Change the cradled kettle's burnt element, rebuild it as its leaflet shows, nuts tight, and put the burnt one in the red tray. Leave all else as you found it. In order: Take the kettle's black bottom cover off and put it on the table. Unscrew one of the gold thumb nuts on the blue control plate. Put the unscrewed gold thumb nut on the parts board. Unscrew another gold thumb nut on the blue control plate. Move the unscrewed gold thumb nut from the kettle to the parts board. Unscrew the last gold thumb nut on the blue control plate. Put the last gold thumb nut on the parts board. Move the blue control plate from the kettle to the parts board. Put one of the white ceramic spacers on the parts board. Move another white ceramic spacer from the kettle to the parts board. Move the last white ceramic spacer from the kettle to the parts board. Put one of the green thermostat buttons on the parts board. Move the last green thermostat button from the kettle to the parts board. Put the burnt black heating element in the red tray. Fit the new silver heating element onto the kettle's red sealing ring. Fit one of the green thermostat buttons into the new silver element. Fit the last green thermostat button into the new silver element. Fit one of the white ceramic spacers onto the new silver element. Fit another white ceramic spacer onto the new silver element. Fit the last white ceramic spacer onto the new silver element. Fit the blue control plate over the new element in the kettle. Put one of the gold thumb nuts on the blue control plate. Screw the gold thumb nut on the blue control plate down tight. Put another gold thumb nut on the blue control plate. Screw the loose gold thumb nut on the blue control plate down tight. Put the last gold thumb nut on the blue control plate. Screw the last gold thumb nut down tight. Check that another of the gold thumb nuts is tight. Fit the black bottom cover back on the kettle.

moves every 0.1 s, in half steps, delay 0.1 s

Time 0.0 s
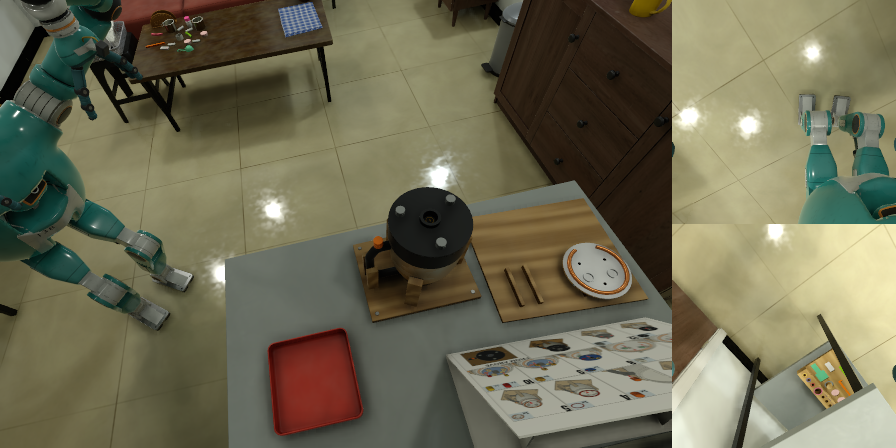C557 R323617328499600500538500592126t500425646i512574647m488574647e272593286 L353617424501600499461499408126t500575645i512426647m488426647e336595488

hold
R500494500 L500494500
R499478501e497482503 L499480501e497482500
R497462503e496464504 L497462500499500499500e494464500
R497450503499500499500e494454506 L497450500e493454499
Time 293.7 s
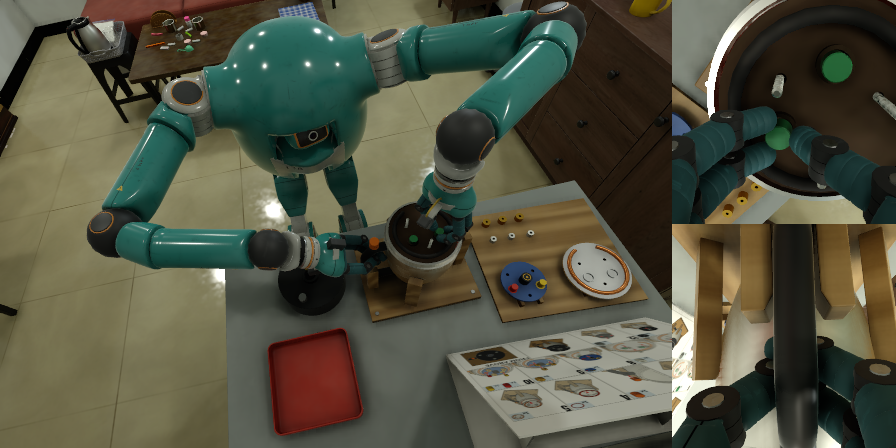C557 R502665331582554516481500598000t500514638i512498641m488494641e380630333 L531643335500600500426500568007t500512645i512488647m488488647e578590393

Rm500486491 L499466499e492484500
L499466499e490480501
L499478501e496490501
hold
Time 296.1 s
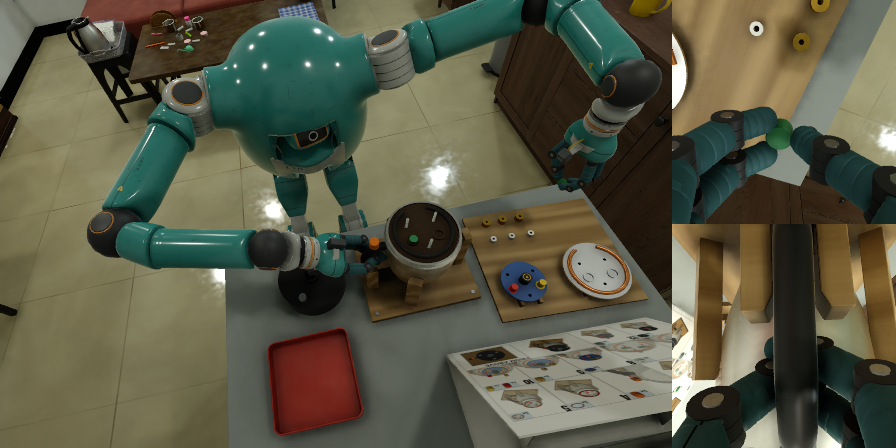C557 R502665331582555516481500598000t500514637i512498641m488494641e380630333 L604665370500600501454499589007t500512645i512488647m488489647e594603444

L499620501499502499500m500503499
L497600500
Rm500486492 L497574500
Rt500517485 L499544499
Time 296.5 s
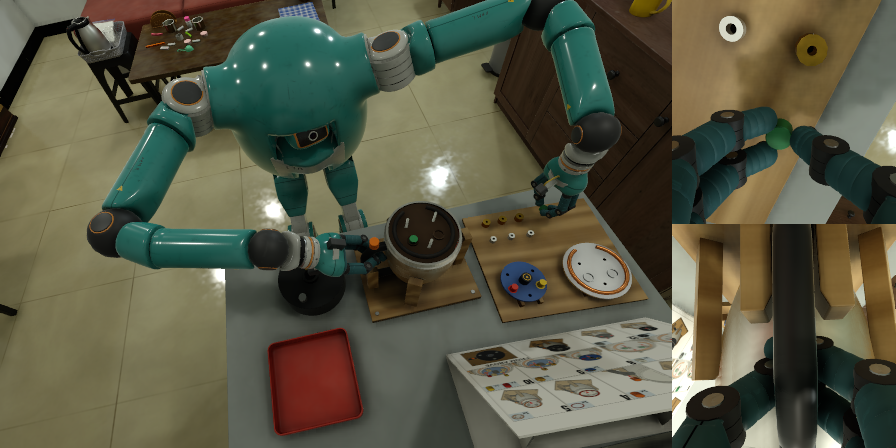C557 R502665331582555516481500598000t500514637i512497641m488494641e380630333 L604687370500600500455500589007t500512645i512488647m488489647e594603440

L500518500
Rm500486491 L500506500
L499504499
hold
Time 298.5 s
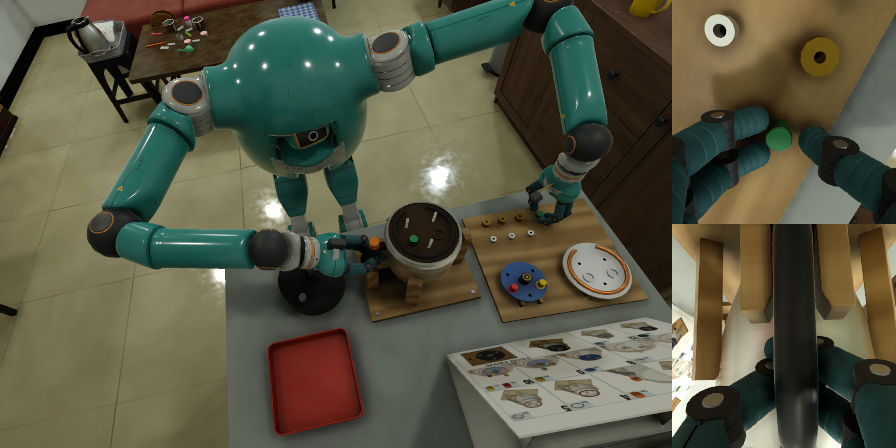C557 R502665331582554516481500598000t500514637i512498641m488494641e380630333 L604690370501600500454500589016t500517645i512483647m488484646e594604439

L500488497
L499484499i500501500
L499478499
L500472500
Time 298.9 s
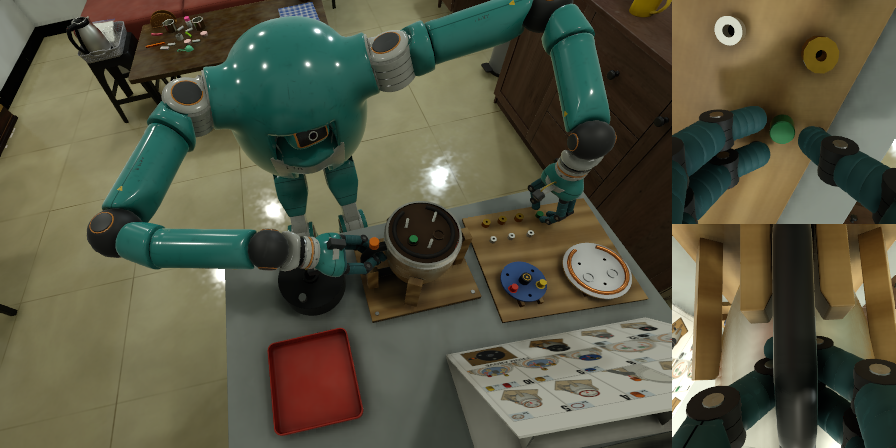C557 R502665331582554516481500598000t500514637i512497641m488494641e380630333 L604687370501600500454500589017t500517645i512482647m488484646e594603440

Ri500484490 L500456500t500497499i500504499m500502499
L499436499t500500501i500501499m500499500
L499408499t500497499i500503499m500502500
L499386499t500497499i500503499m500503500
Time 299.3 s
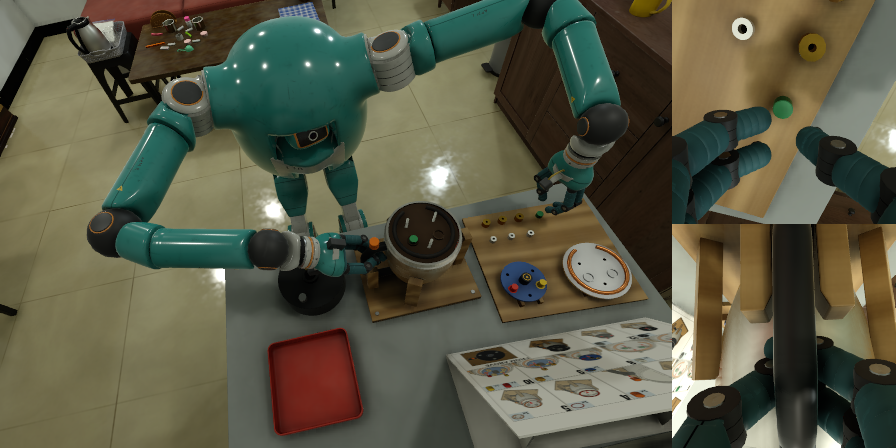C557 R502665331582554516481500598000t500514637i512497641m488494641e380630333 L604676369501600500455500589014t500516645i512485646m488485646e594603442

L494374497501508501500t500501500i500500501m500500501
L489372494501516501500t500502501
Rm500486492 L472378486501520499500t500502501
L449390477501524499500m500499500
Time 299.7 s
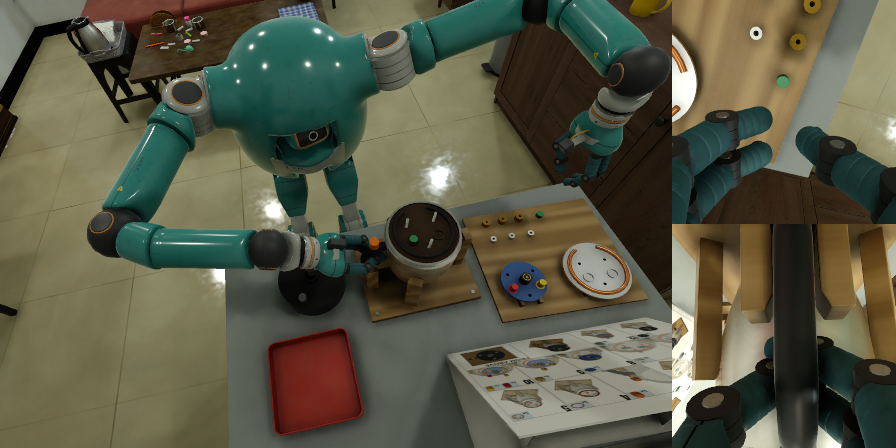C557 R502665331582554516481500598000t500514637i512498641m488494641e380630333 L603649369500600499461501592014t500516645i512485647m488486647e593601443

L421418462500524500500
L397448452501524501500
L386478449503524500500e491476436
L382494448501524499500
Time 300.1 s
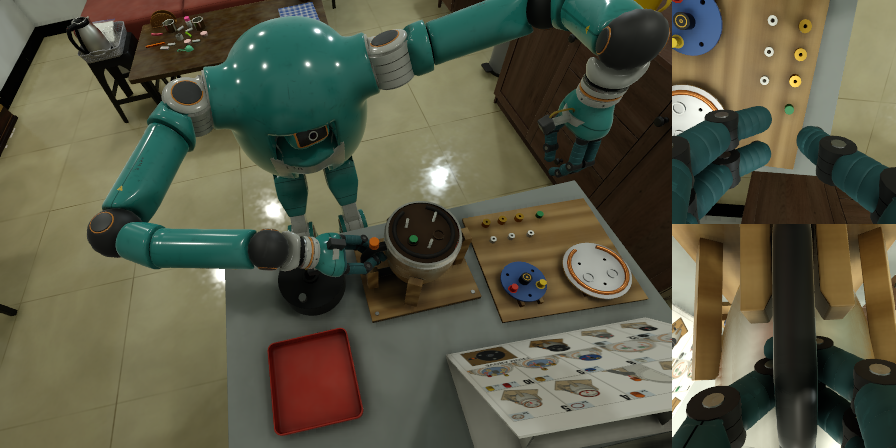C557 R502665331582554516481500598000t500514637i512497641m488494641e380630333 L584633361500600500479500598014t500516645i512485647m488485647e593598433

Rm500486491 L380498447500524500500
L380504447500524503500
L382502445499524501500e470476421
L380500447500524500500e461472418
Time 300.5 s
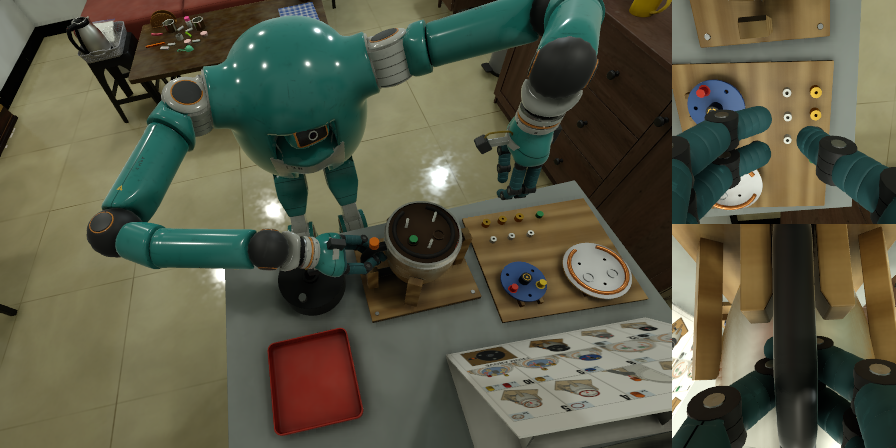C557 R502665331582554516481500598000t500514637i512497641m488494641e380630333 L559633349500600500497500600014t500516646i512485647m488485647e589593417

L380498447500524500500e454476413
L383500447499524501500e449482413
L387504451500524503500e444486417
L397506455500522503500e443488427
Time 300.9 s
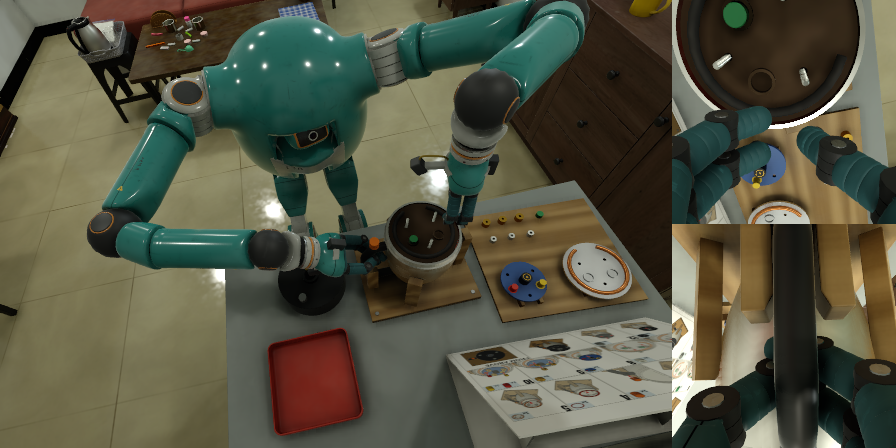C557 R502665331582555516481500598000t500514637i512497641m488494641e380630333 L533633337501600500515500599014t500516646i512485647m488485647e579588398

L424512465499520501500
L452518480499518501500
L477512491500512500500
hold
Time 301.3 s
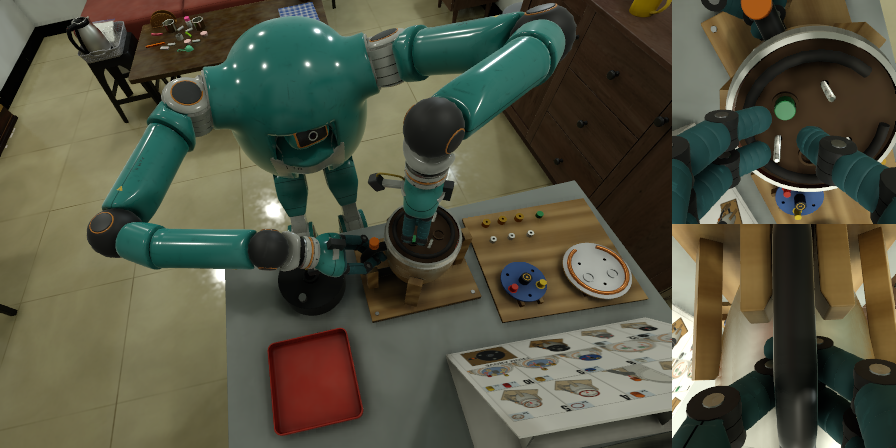C557 R502665331582555516481500598000t500514637i512497641m488494641e380630333 L519636331500600500530500596014t500516646i512485647m488485647e569587385

L499500499
hold
L500504500
L503518506499500501500
L504534510
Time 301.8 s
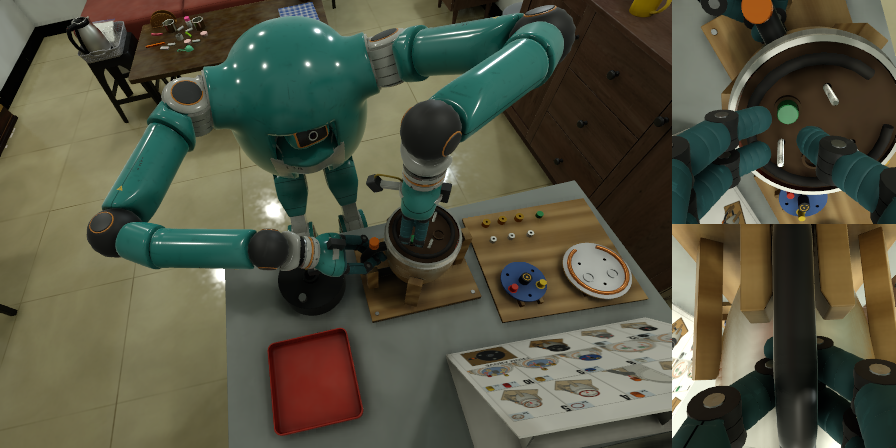C557 R502665331582554516481500598000t500514637i512497641m488494641e380630333 L519636331500600500530500595014t500516646i512485647m488485647e569587385

L501544507
L500544503
L499528501
L497510500i500499500
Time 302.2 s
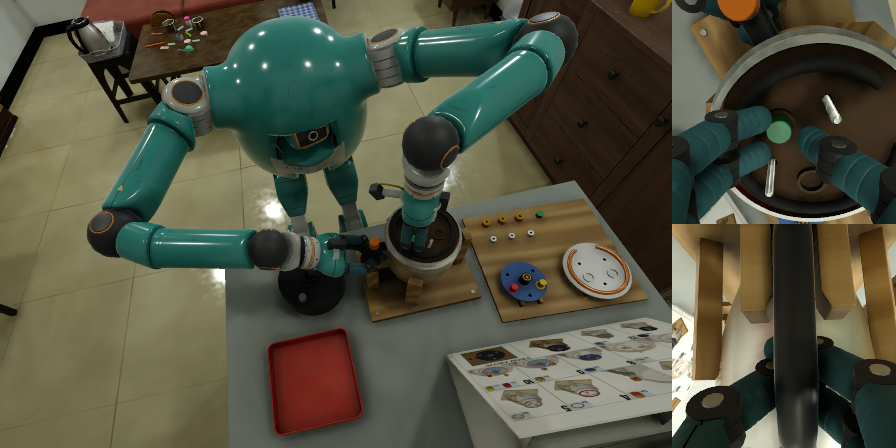C557 R502665331582555516481500598000t500514637i512497641m488494641e380630333 L519645332500600499530501595014t500516646i512486646m488485647e572591386

Lt500495500i500499500m500505500
hold
Lt500495500i500498501m500506500
Lt500500499m500506500
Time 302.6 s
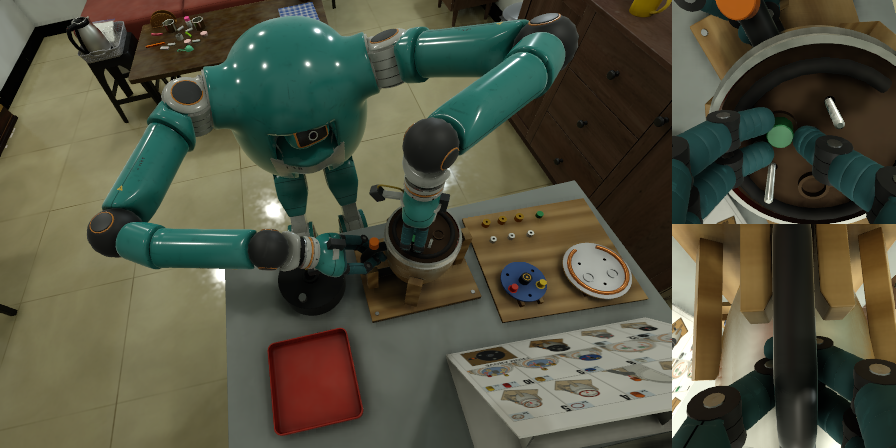C557 R502665331582554516481500598000t500514637i512497641m488494641e380630333 L519645332499600498530502595008t500513646i512486646m488488647e573591386

Lt500498499m500502499
Lt500495498i500501500m500503498
hold
hold
